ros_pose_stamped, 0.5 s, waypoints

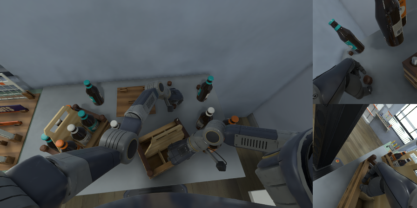R 211 -105 87, 10 4 -99, -36 93 1, 0, tips 16 37 125, 16 56 126, 6 44 74, -9 40 67, -21 39 59. L 509 -151 21, 0 0 -100, -34 94 0, 25, tips 15 -19 124, 15 -74 125, 7 -44 74, -10 -40 66, -21 -39 60. Base. Head -6 60. Camera 98 -8 774, 49 -5 -87, -10 -99 0
right_pose: {position: {x: 0.2110, y: -0.1055, z: 0.0870}, orientation: {x: -0.184, y: 0.982, z: 0.013, w: 0.051}}
right_gripper: {position: 0.0000}
right_thumb: {thumb_x: 0.0156, thumb_y: 0.0368, thumb_z: 0.1246}
right_index: {index_x: 0.0160, index_y: 0.0563, index_z: 0.1257}
right_middle: {middle_x: 0.0064, middle_y: 0.0436, middle_z: 0.0744}
right_ring: {ring_x: -0.0095, ring_y: 0.0402, ring_z: 0.0665}
right_little: {little_x: -0.0211, little_y: 0.0390, little_z: 0.0594}
left_pose: {position: {x: 0.5091, y: -0.1509, z: 0.0211}, orientation: {x: 0.175, y: -0.985, z: -0.001, w: 0.001}}
left_gripper: {position: 0.0245}
left_thumb: {thumb_x: 0.0150, thumb_y: -0.0194, thumb_z: 0.1244}
left_index: {index_x: 0.0152, index_y: -0.0739, index_z: 0.1254}
left_middle: {middle_x: 0.0065, middle_y: -0.0439, middle_z: 0.0742}
left_ring: {ring_x: -0.0099, ring_y: -0.0398, ring_z: 0.0661}
left_little: {little_x: -0.0210, little_y: -0.0390, little_z: 0.0597}
base: {forward: 0.0000, left: 0.0000, turn_left: 0.000}
head: {pan: -0.100, tilt: 1.050}

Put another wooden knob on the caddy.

right_pose: {position: {x: 0.2119, y: -0.1084, z: 0.0776}, orientation: {x: -0.185, y: 0.981, z: 0.010, w: 0.050}}
right_gripper: {position: 0.0003}
right_thumb: {thumb_x: 0.0146, thumb_y: 0.0354, thumb_z: 0.1245}
right_index: {index_x: 0.0150, index_y: 0.0575, index_z: 0.1257}
right_middle: {middle_x: 0.0064, middle_y: 0.0436, middle_z: 0.0745}
right_little: {little_x: -0.0210, little_y: 0.0391, little_z: 0.0592}
left_pose: {position: {x: 0.5092, y: -0.1508, z: 0.0200}, orientation: {x: 0.175, y: -0.985, z: -0.001, w: 0.001}}
left_gripper: {position: 0.0162}
left_thumb: {thumb_x: 0.0150, thumb_y: -0.0254, thumb_z: 0.1244}
left_index: {index_x: 0.0152, index_y: -0.0689, index_z: 0.1254}
left_middle: {middle_x: 0.0065, middle_y: -0.0440, middle_z: 0.0742}
left_ring: {ring_x: -0.0099, ring_y: -0.0397, ring_z: 0.0660}
left_little: {little_x: -0.0206, little_y: -0.0390, little_z: 0.0593}
base: {forward: 0.0001, left: 0.0000, turn_left: 0.000}
head: {pan: -0.102, tilt: 1.049}
